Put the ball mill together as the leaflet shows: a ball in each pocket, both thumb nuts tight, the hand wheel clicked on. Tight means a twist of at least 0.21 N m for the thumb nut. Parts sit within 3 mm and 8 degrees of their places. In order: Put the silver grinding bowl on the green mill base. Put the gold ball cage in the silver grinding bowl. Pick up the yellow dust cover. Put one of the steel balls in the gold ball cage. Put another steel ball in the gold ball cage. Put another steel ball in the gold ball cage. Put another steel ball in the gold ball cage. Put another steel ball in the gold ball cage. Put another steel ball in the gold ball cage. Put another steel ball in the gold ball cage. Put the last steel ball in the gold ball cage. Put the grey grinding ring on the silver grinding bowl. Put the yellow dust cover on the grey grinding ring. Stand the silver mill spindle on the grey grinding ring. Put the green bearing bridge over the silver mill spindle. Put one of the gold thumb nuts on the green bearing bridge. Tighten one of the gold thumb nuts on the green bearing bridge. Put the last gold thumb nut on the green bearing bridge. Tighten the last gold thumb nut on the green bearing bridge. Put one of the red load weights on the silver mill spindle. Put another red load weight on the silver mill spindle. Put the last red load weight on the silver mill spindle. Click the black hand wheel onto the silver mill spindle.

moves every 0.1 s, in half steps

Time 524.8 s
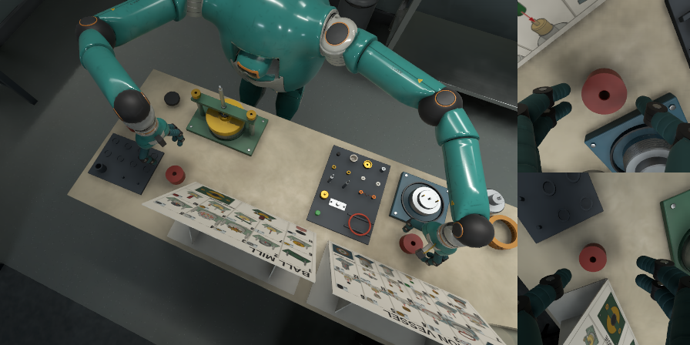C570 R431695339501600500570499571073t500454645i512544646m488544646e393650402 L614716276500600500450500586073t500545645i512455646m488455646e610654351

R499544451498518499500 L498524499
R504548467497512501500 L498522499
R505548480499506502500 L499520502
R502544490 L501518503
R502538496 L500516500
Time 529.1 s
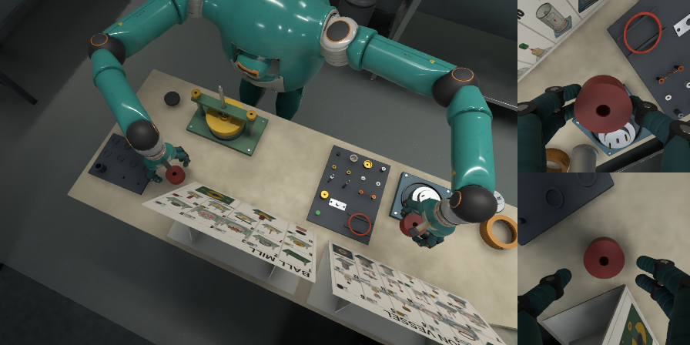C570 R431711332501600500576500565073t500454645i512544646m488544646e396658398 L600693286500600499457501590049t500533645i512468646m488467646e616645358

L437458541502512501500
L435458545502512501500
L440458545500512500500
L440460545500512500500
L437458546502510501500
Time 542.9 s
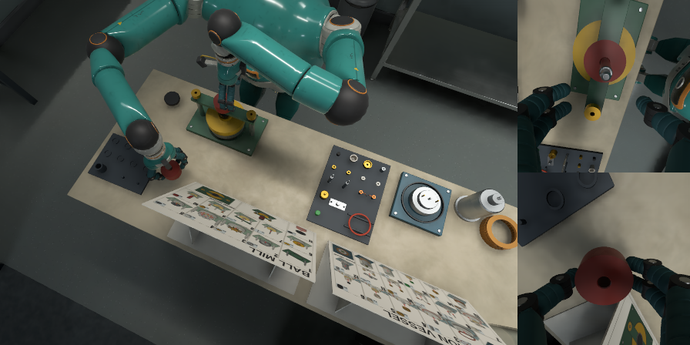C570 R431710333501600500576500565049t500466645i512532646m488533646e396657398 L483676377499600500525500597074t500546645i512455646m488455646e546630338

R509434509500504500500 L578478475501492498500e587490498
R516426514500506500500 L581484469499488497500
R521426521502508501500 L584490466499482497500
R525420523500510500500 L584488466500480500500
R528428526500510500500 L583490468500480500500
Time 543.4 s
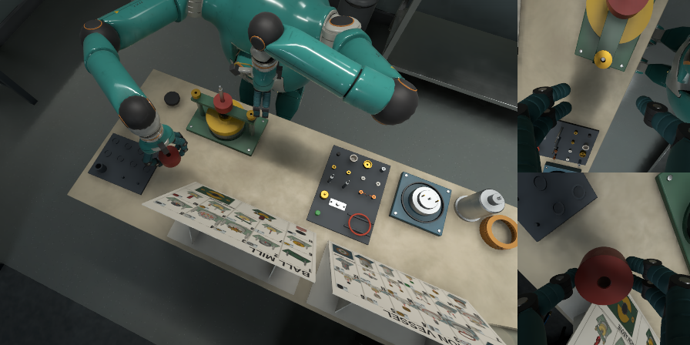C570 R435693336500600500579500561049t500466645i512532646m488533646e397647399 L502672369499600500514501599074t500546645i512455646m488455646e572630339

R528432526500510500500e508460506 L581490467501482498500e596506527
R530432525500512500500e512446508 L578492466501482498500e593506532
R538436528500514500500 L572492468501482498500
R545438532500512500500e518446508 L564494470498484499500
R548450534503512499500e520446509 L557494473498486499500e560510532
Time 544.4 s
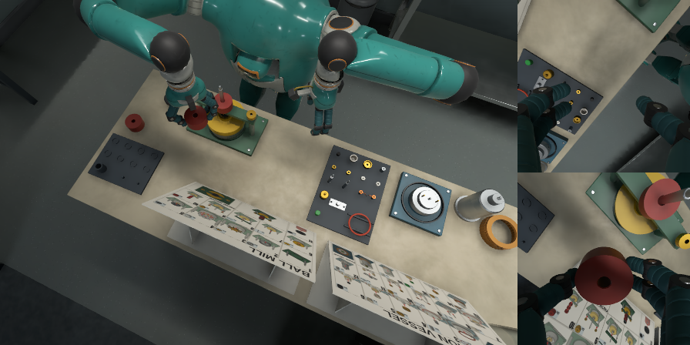C570 R460665353500600499592500540049t500466645i512532646m488533647e405626401 L537668354500600500485500599074t500546645i512455646m488455646e607635355

R546482530501510498500e519482498 L520496494498496499500
R540482527501510498500 L513498495500496500500
R534490527500508500500
R532488526500504500500 L501498498
R525494527
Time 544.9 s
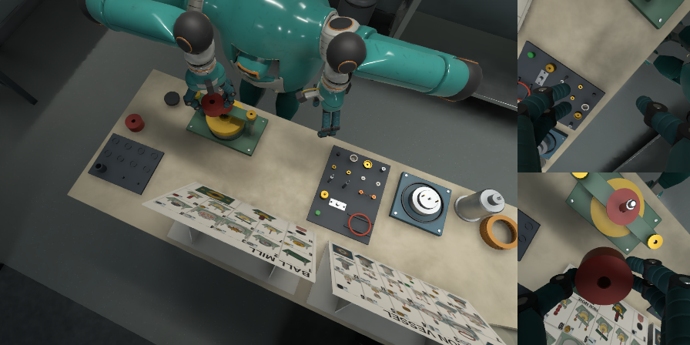C570 R470662361500600500594500533049t500466645i512531646m488533647e410622401 L540668352500600500482500598074t500546645i512455646m488455646e610635357

R520498527500502500500
R517498525
R513500524
R511500518
R508500515
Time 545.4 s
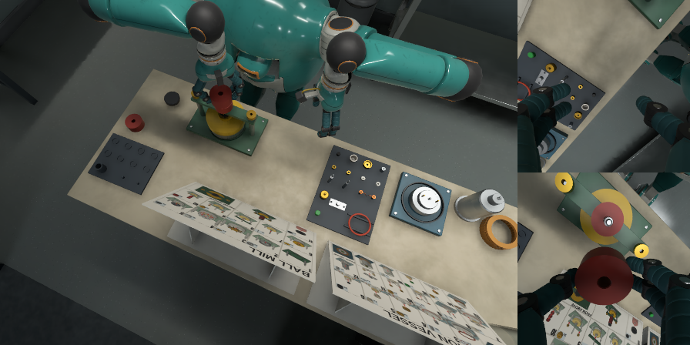C570 R475663367500600499595500532049t500466645i512531646m488533647e410620401 L540668352500600500482500598074t500546645i512455646m488455646e610635357

R508498512
R505498509
hold
R502496501
hold
hold
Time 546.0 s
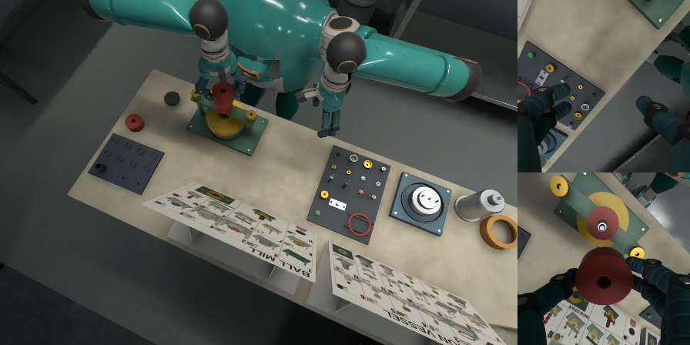C570 R476663369500600500595500532049t500466645i512531646m488533647e410620401 L540668352500600500482500598074t500546645i512455646m488455646e610635357

R499498506
R496498514
R493496519
R492494523
R491494529
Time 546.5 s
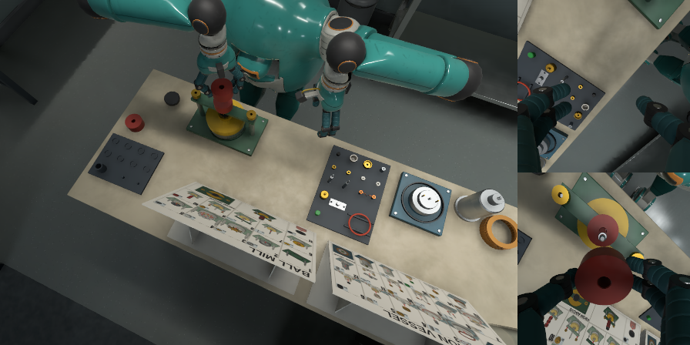C570 R475663372500600499595500532049t500466645i512531646m488533647e408620403 L540668352500600500482500598074t500546645i512455646m488455646e610635357

R489496533
R490498531
R493500525
R497504516
R498506510
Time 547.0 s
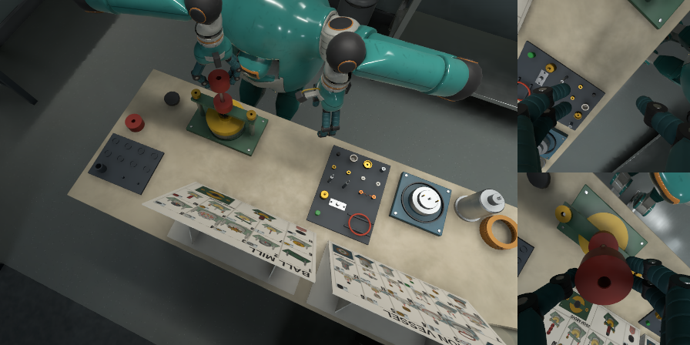C570 R473664380500600499595500532049t500466645i512531646m488533647e404619407 L540668352500600500482500598074t500546645i512455646m488455646e610635357

R497506505
R499506502
R500502500
hold
hold
R500498500
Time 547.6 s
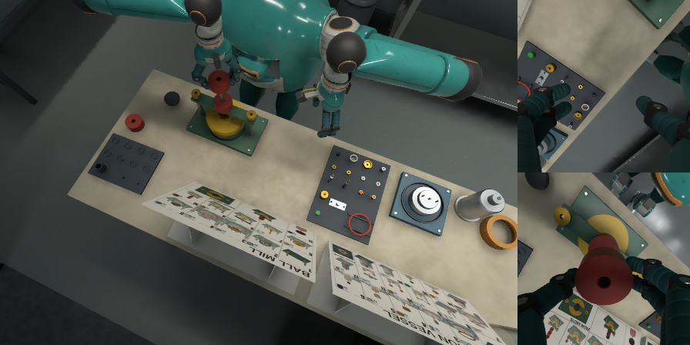C570 R472666380500600500595500532049t500466645i512531646m488533647e404620407 L540668352500600500482500598074t500546645i512455646m488455646e610635357

R500502500
R499506502
R501508503
R501508503
R499508502
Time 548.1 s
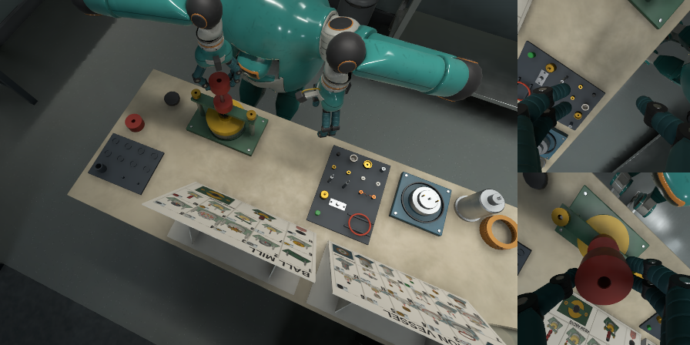C570 R473668380500600499595500532049t500466645i512531646m488533647e403621406 L540668352500600500482500598074t500546645i512455646m488455646e610635357

R500508500
R500510500
R500510500
R500508500
R500506500
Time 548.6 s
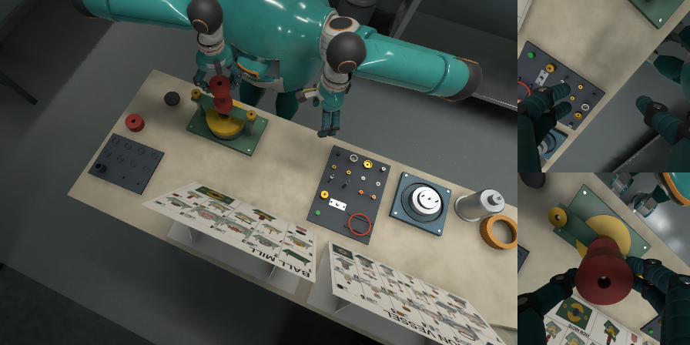C570 R472671380500600500595500532049t500466645i512531646m488533647e403622406 L540668352500600500482500598074t500546645i512455646m488455646e610635357

R500508500
R500508500
R500508500
R502508501
R502508501
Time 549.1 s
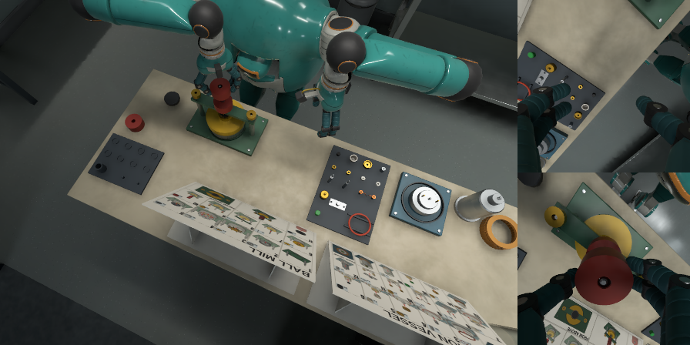C570 R472674380500600500595500532049t500466645i512531646m488533647e402624405 L540668352500600500482500598074t500546645i512455646m488455646e610635357

R500508500
R500508500
R500508500
R500508500
R500508500
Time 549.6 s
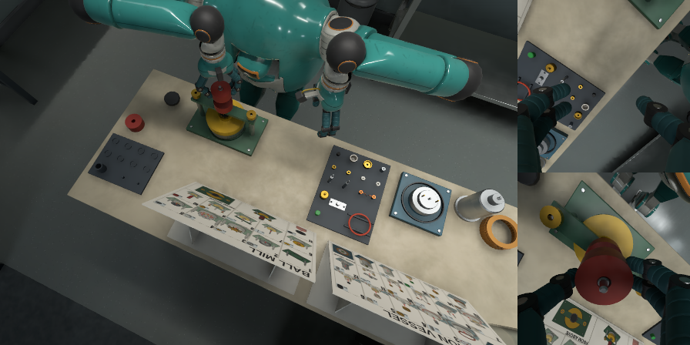C570 R472677380500600499595500532049t500466645i512531646m488533647e402625405 L540668352500600500482500598074t500546645i512455646m488455646e610635357

R499508502
R499508502
R500508500
R500508500
R500510500
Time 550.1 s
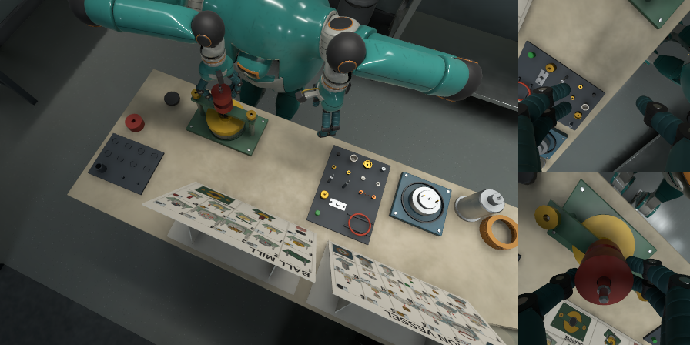C570 R472680380500600500595500532049t500466645i512531646m488533647e401627404 L540668352500600500482500598074t500546645i512455646m488455646e610635357

R500508500
R500508500
R500508500
R500508500
R502508501
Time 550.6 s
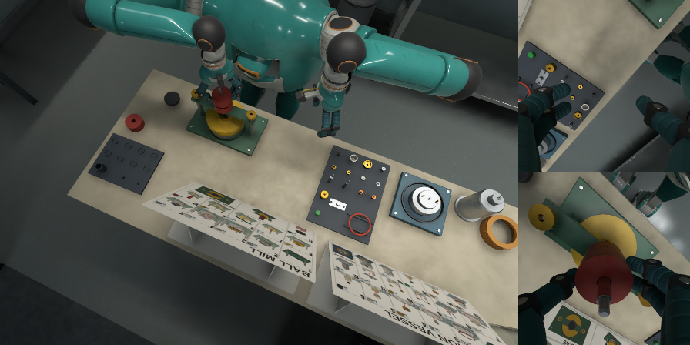C570 R472683380500600500595500532049t500466645i512531646m488533647e401628403 L540668352500600500482500598074t500546645i512455646m488455646e610635357

R502508501
R502508501
R500496500
hold
R500498500
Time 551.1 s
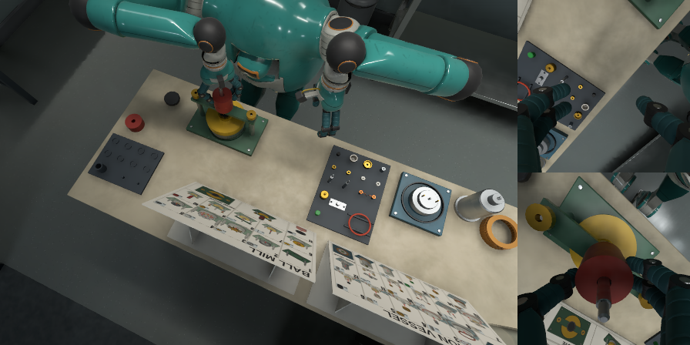C570 R473684380500600500595500532048t500467645i512531646m488533647e401628403 L540668352500600500482500598074t500546645i512455646m488455646e610635357

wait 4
R500500500t500519496i500485497m500484496
Rt500507499i500495499m500494499
Rt500499500i500501500m500501500
Rt500498500i500502500m500502500
Rt500497500i500503500m500503500
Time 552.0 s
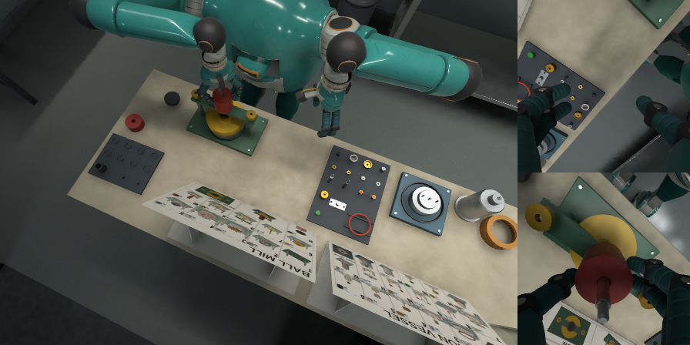C570 R473684380500600499595500532053t500464645i512533646m488535647e401628403 L540668352500600500482500598074t500546645i512455646m488455646e610635357

Rt500497500i500504500m500504500
Rt500489500i500512500m500511500
Rt500491500i500510500m500509500
Rt500494500
Ri500503500
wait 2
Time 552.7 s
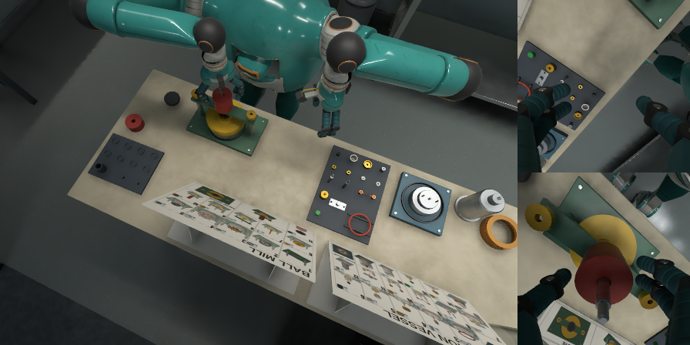C570 R473684380500600499595500532073t500454645i512545646m488544647e401628403 L540668352500600500482500598074t500546645i512455646m488455646e610635357

R500492500
R500482500
R500470500
R499458502
R500442500
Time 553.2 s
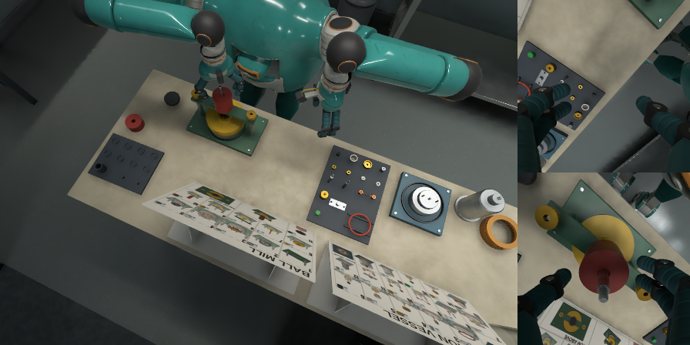C570 R472680380500600500595500532073t500454645i512545646m488545647e402626404 L540668352500600500482500598074t500546645i512455646m488455646e610635357

R498430499
R482426496
R460434490500502500500
R433464487
R411496483502502501500
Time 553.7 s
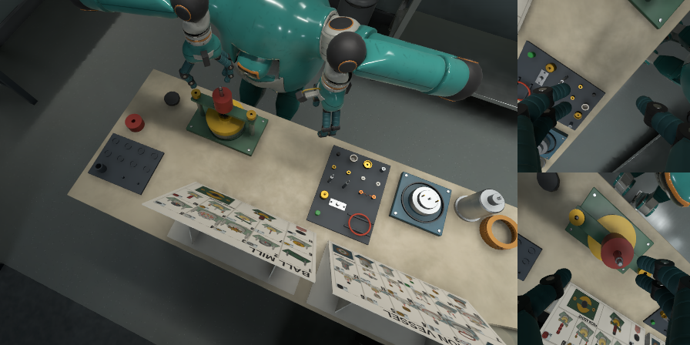C570 R464662379501600499595500531073t500454645i512545646m488545647e399621411 L540668352500600500482500598074t500546645i512455646m488455646e610635357

R401512480
R399516480500502500500
R399520484
R399526489
R406538498499502502500
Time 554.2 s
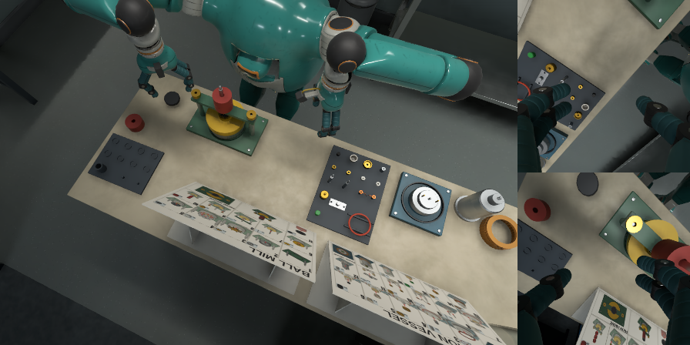C570 R437667374501600500595499530073t500454645i512545646m488545647e384630423 L540668352500600500482500598074t500546645i512455646m488455646e610635357

R411548507e459528560
R415552511500502500500e465526561
R417554512500502500500e470526559
R420556511
R421552509499502502500
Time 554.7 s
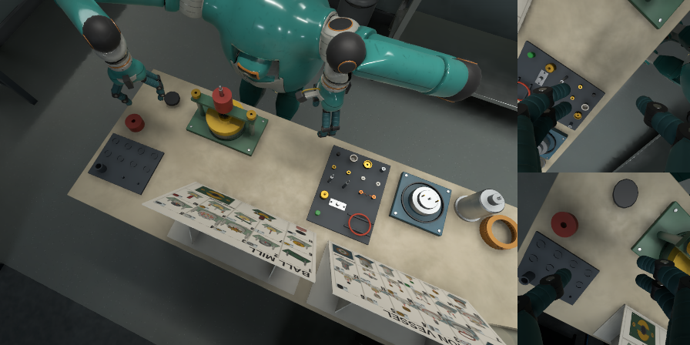C570 R414681377501600500596499529073t500454645i512545646m488545647e375638439 L540668352500600500482500598074t500546645i512455646m488455646e610636357

R421554509
R425552509500502500500
R434552509500502500500
R445552510
R461552508
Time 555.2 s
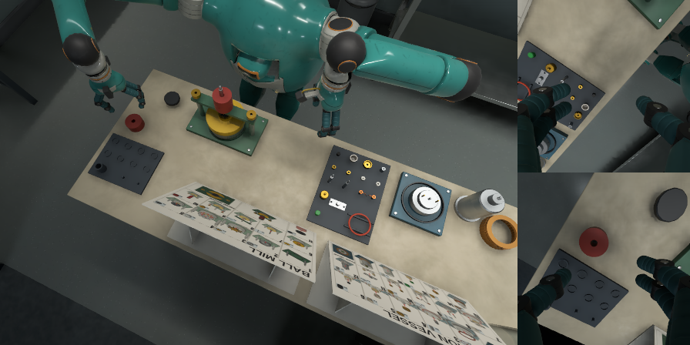C570 R395695380501600500596499527073t500454645i512545646m488545647e372644450 L540668352500600500482500598074t500546645i512455646m488455646e610636357

R472552507
R485550504
R492544503
R498536504
R499530502
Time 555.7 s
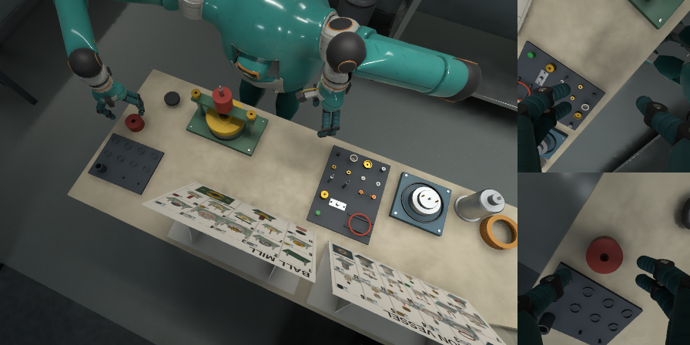C570 R391708381501600500596499527073t500454645i512545646m488545647e371647452 L540668352500600500482500598074t500546645i512455646m488455646e610636357

R500522500
R501516498
hold
hold
hold
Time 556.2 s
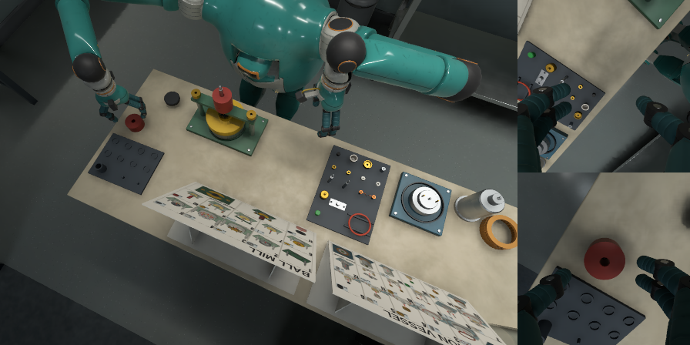C570 R391711381501600500596499527073t500454645i512545646m488545647e370648452 L540668352500600500482500598074t500546645i512455646m488455646e610636357

R500504500
R500510500
R502514501
R502518501e501498498
R502522501
